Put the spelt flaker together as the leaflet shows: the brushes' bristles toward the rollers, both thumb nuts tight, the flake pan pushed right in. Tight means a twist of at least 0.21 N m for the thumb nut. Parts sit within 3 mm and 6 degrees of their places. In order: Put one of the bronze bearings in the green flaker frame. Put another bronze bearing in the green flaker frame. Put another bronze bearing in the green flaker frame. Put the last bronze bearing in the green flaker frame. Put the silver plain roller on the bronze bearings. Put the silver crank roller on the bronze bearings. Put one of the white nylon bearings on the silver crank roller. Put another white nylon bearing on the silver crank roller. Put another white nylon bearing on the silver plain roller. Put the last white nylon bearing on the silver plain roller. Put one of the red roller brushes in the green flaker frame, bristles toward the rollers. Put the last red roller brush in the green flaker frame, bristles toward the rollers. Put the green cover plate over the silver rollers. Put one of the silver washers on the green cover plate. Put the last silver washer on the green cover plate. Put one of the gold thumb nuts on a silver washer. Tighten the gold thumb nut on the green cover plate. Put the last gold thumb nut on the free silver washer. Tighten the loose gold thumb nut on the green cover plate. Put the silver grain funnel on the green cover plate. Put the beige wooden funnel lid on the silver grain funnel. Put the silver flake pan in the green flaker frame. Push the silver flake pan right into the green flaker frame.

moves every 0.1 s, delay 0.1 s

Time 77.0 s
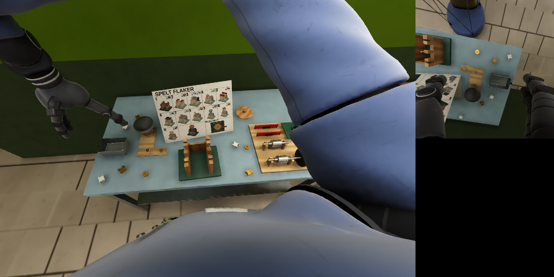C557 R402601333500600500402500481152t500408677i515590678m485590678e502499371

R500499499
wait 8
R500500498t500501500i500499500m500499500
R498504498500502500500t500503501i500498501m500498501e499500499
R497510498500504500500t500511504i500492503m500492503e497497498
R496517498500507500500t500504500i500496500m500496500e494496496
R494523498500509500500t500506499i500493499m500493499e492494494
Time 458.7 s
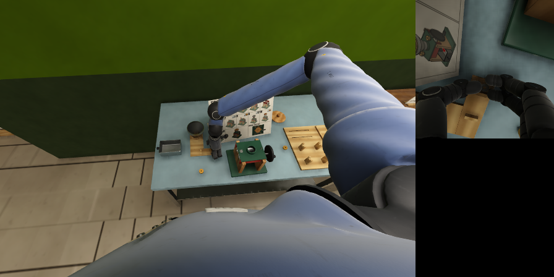C557 R509720370500600501532501405007t500483658i515510659m485516660e598573379

hold
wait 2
R500498499
R500497499
R500496499
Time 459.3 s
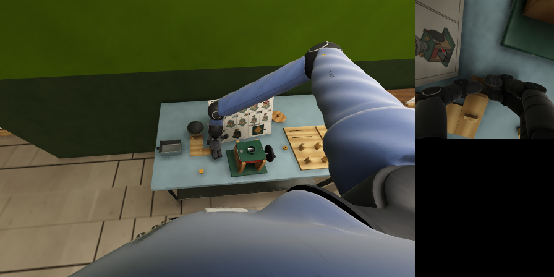C557 R509720370500600501532501405007t500483658i515510659m485516660e598573379

R500495498t500501500m500497499
R500494498
R500493499i500499500
R500493499t500502499
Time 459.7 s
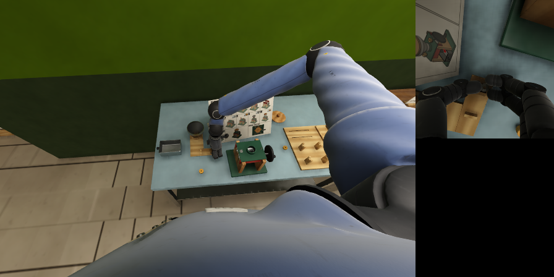C557 R510719370500600501532501405007t500483658i515510659m485515660e599572379

R499494499
R499495499
hold
hold
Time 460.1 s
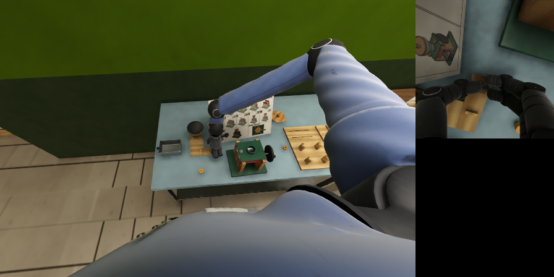C557 R510717370500600501532501405007t500483658i515509659m485515660e600571379

hold
R499498499
R499496499
R500494499
R500493499
R500492498
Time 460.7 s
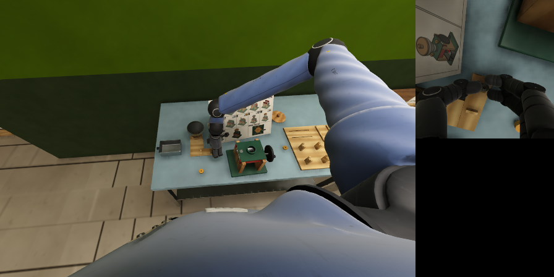C557 R510716370500600501532501405007t500483658i515509659m485515660e600570379

R500491498
R500490498
R500488498
R501486498
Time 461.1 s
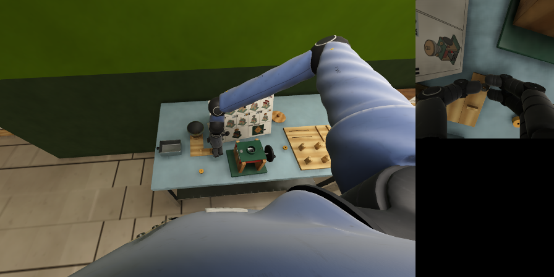C557 R510712370500600501532501405007t500483658i515509659m485515660e601568379

R501485498
R501486497
R501488497e503491500
R500490498
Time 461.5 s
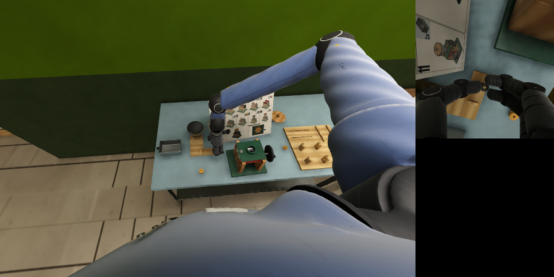C557 R511707369500600501532501405007t500483658i515509659m485515660e603565379

R499490499
R500492499
R500493498
R500495498
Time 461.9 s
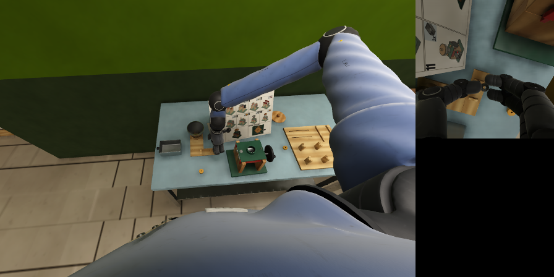C557 R511703369500600501532501405007t500483658i515509659m485515660e603562379

R500496498
hold
R499498499
hold
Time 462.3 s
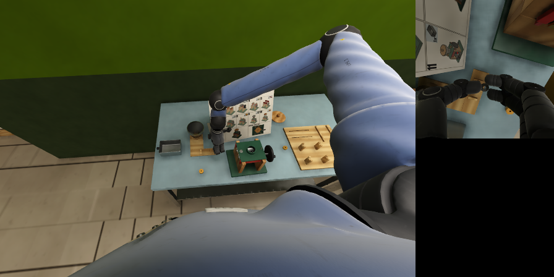C557 R511702369500600501532501405007t500483658i515509659m485515660e604561379

hold
R500497499
R500496498
R500494498500501500500
R500492498
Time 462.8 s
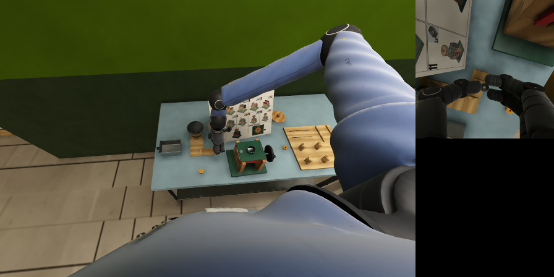C557 R512701369500600501532501405007t500483658i515509659m485515660e604560379

R500490498
R500489498
R501487498500501500500
R501486497
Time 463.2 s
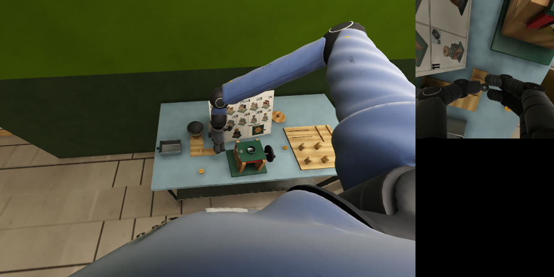C557 R512698368500600501531501405007t500483658i515509659m485515660e605558379

R501484497500501500500
R501483497500502499500
R502481498e505486500
R502479497500501500500e506484498
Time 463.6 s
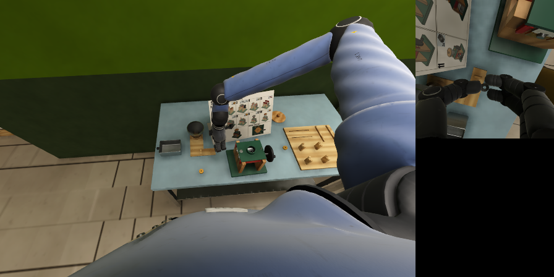C557 R513691368500600501529501404007t500483658i515509659m485515660e607555378

R503478496500502500500e509487496
R504478497e511488496
R508482495499502499500e512490496
R512484494499502499500e516491494
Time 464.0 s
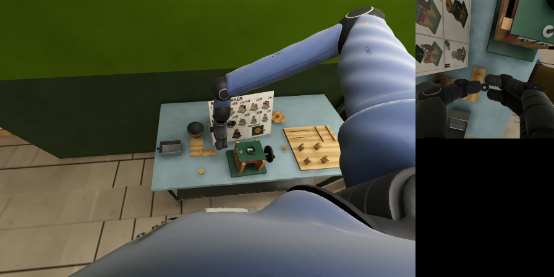C557 R514683367499600501527501404007t500483658i515509659m485515660e610549377

R515484495500502500500
R517488494500502500500
R518488494500503500500
R518487494500503500500
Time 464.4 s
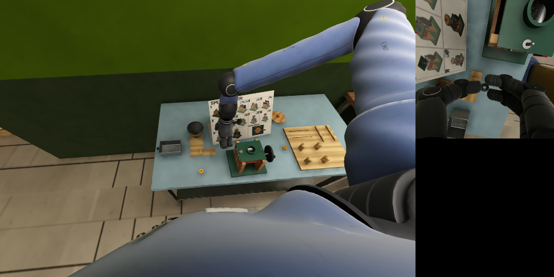C557 R521677365500600501524501403007t500483658i515509659m485515660e617545374

R518488494500502499500
R518490494500502499500
R519492496500502500500
R520495498500502500500e525496484
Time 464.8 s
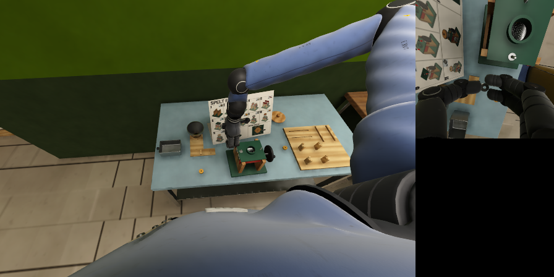C557 R529673363500600501520501402007t500483658i515509659m485515660e626542369

R521497499500502499500e523496485
R522498500499503499500e525499483
R522498500e527501481
R522498500500502500500e525500481
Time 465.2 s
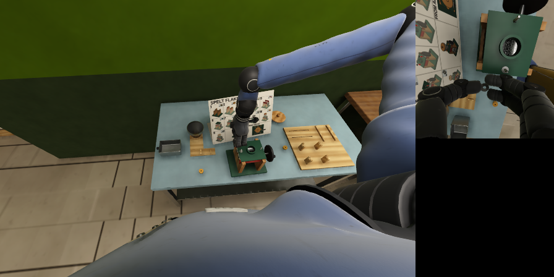C557 R539671363500600500517500401007t500483658i515509659m485515660e636540362

R522499500501503500500
R521499500
R521499500500502499500
R522498500500502499500
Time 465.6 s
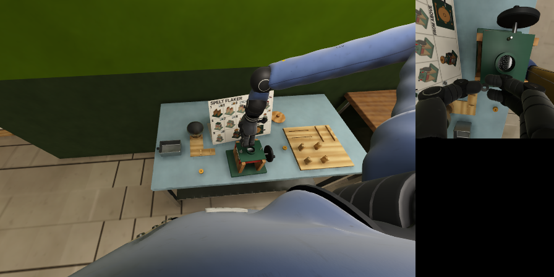C557 R548672363500600501513501401007t500483658i515509659m485515660e646541355

R522499500500502500500
R521499500500503500500
R521499500
R519499499500502499500e518499481
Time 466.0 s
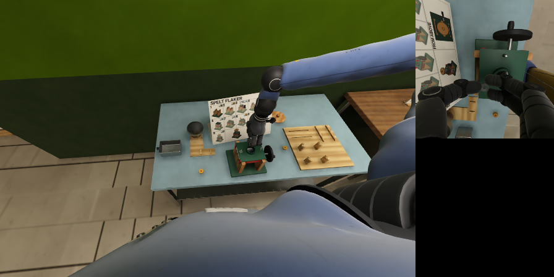C557 R558672364500600500510500400007t500483658i515509659m485515660e654542346

R516499497e516499483
R514499494500501500500e516501482
R512500491500501500500e514502483
R510503488e514506484
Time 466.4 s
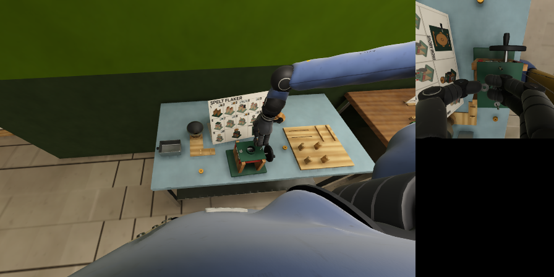C557 R566672363500600500508500400007t500483658i515509659m485515660e661542339

R509500488501501499500e512505485
R508499488e512501486
R507502489e510505487
R506500492500501500500e509501488
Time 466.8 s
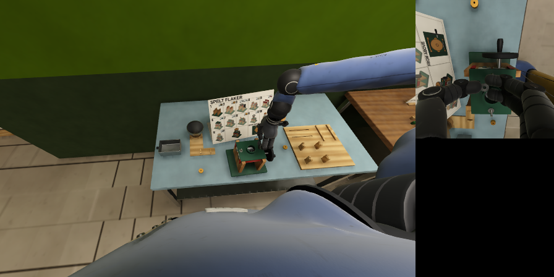C557 R570672358500600501506501400007t500483658i515509659m485515660e665542334

R505503491
R504500493
R503501494
R502502494
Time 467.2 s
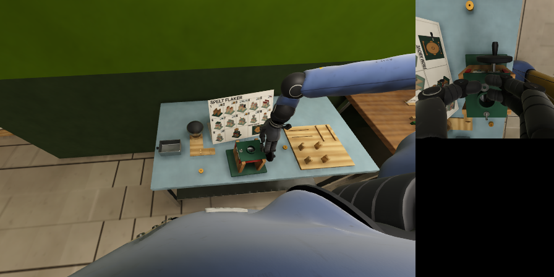C557 R573673355500600501505501400007t500483658i515509659m485515660e667543330

R501503496
R500503497
R499502498
R499501498
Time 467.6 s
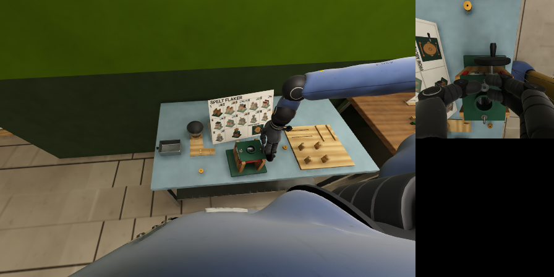C557 R574674354500600501506501400007t500483658i515509659m485515660e668544330

hold
hold
R499499499
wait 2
R499499499
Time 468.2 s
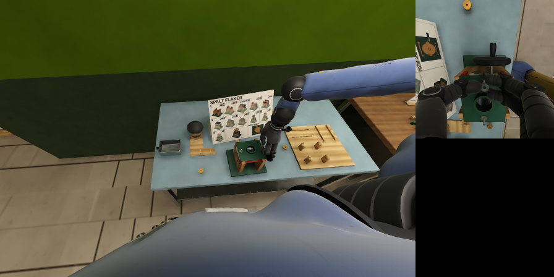C557 R574675354500600501506501400007t500483658i515509659m485515660e668544330

R499500499
R499501499
R499502500
R499502500
R499501499
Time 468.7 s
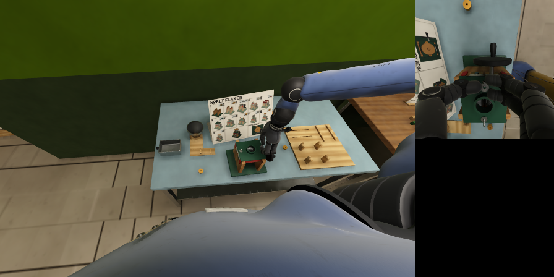C557 R574676354500600501506501400007t500483658i515509659m485515660e668545330

R499500499
hold
hold
hold
R499500499
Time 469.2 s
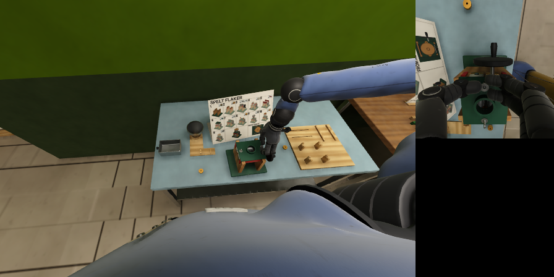C557 R574677354500600501506501400007t500483658i515509659m485515660e667545330

hold
R499500499
R499500498
R499501498
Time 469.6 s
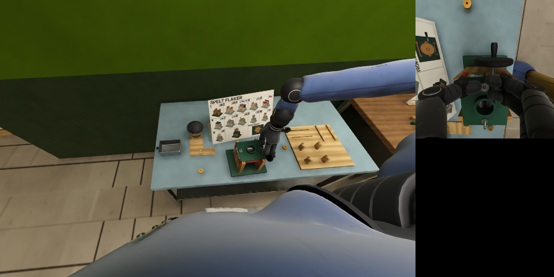C557 R574677355500600501505501400007t500483658i515509659m485515660e667545330

R499501499
R499501499
R499499499
hold
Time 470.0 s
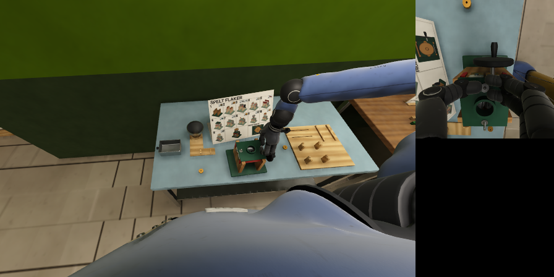C557 R574678355500600501505501400005t500484658i515509659m485514660e667545331

Rt500501500
Ri500499500
hold
Rt500501500m500499500
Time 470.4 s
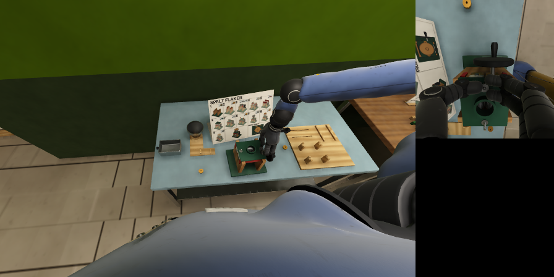C557 R574678355500600501506501400004t500485658i515509659m485513660e667545331

hold
R499498498
Rt500501500m500498500
Ri500499500
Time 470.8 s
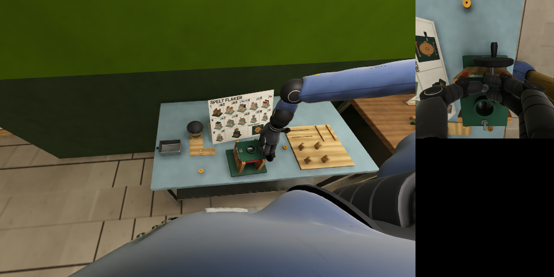C557 R574678354500600501506501400003t500485658i515508659m485513660e667545331

Rm500498499
hold
R499500499t500502499
hold
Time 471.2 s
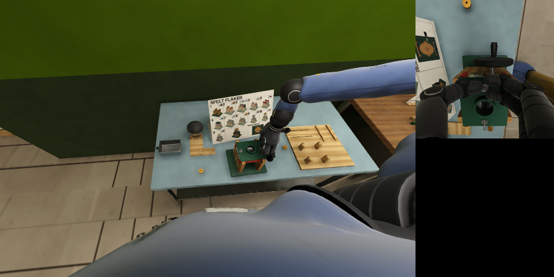C557 R574678354500600501506501400002t500485658i515507659m485513660e667545331

R499500499
hold
R499500498
R499500498
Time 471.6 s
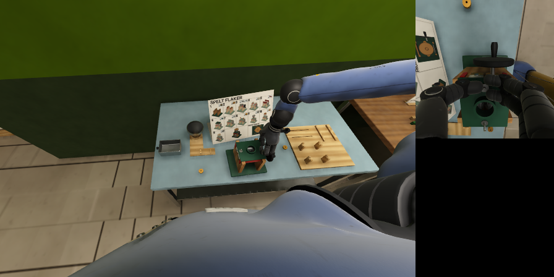C557 R574679355500600501505501400002t500486658i515507659m485513660e667546331

R499501499
hold
R499501499
hold
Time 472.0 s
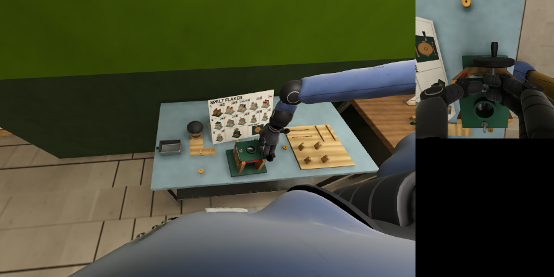C557 R574679355500600501505501400002t500486658i515507659m485513660e667546331

R499501499
hold
R499500499
hold
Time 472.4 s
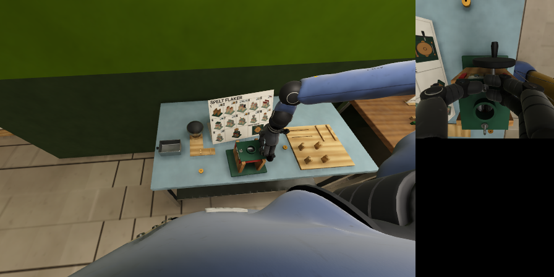C557 R574680355500600501505501400002t500486658i515507659m485513660e667546331

R499499498
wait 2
R499499499
Rt500501500m500499500
Rt500499500m500501500
Rt500498500i500502500m500502500
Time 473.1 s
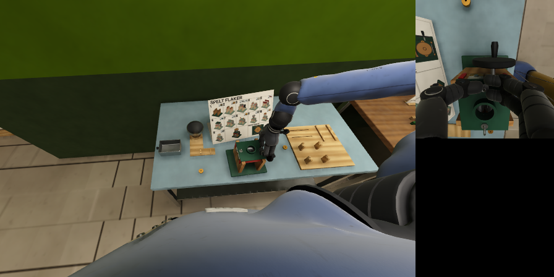C557 R574681354500600501505501400002t500486658i515507659m485513660e667547331

Rt500496500i500504500m500503500
Rt500495500i500506500m500505500
Rt500493500i500512501m500507500
hold
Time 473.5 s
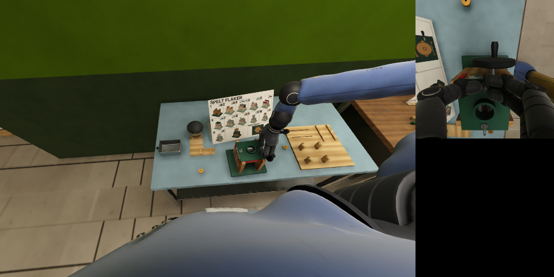C557 R574681354500600501506501400010t500481658i515512659m485517660e667547331

Ri500508501
hold
hold
hold
hold
